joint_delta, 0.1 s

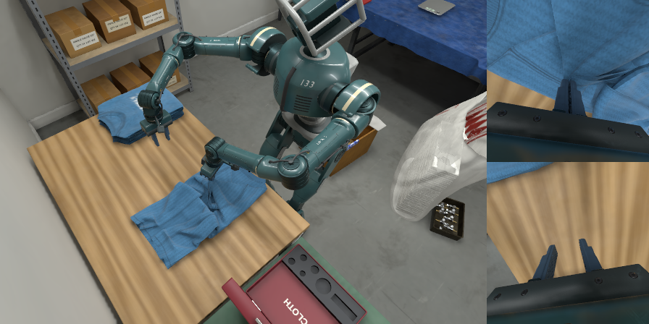R joints 90 51 -97 84 -88 82 -57, 522 -302 930, 0 4 -100, 100 0 0, 40. L joints 82 5 -103 81 -98 66 8, 451 -74 849, 6 -16 -98, 94 34 0, 2. Torso joints 403. Base. Camera 812 539 1871, -40 -46 -80, -76 65 0

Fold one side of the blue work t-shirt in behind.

L498498496512494499515498
